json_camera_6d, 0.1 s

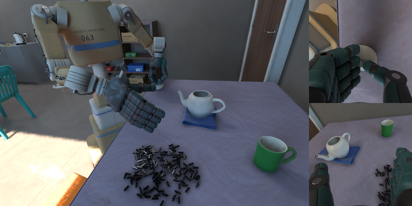R -11 -1 613, 90 29 32, 5 67 -74, 156, tips 0 -96 181, 43 94 184, 14 94 184, -14 94 184, -43 94 184. L 23 -164 1176, -2 87 50, 99 10 -12, 5, tips 0 19 179, 43 -11 183, 14 -11 183, -14 -11 183, -43 -11 183. Camera 490, -7 -87 -49
{"right": {"position": [-0.011, -0.001, 0.613], "rotation": [0.431, -0.681, -0.592, 0.048, 0.672, -0.739], "gripper": 0.156, "thumb": [0.000, -0.096, 0.181], "index": [0.043, 0.094, 0.184], "middle": [0.014, 0.094, 0.184], "ring": [-0.014, 0.094, 0.184], "little": [-0.043, 0.094, 0.184]}, "left": {"position": [0.023, -0.164, 1.176], "rotation": [0.150, -0.487, 0.861, 0.988, 0.095, -0.119], "gripper": 0.005, "thumb": [0.000, 0.019, 0.179], "index": [0.043, -0.011, 0.183], "middle": [0.014, -0.011, 0.183], "ring": [-0.014, -0.011, 0.183], "little": [-0.043, -0.011, 0.183]}}

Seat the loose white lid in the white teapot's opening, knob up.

{"right": {"position": [-0.011, -0.001, 0.613], "rotation": [0.432, -0.681, -0.591, 0.048, 0.672, -0.739], "gripper": 0.156, "thumb": [0.000, -0.097, 0.181], "index": [0.043, 0.093, 0.184], "middle": [0.014, 0.093, 0.184], "ring": [-0.014, 0.094, 0.184], "little": [-0.043, 0.093, 0.184]}, "left": {"position": [0.021, -0.180, 1.167], "rotation": [0.151, -0.487, 0.860, 0.988, 0.095, -0.120], "gripper": 0.000, "thumb": [0.000, 0.001, 0.172], "index": [0.043, -0.004, 0.180], "middle": [0.014, -0.004, 0.180], "ring": [-0.014, -0.004, 0.180], "little": [-0.043, -0.004, 0.180]}}
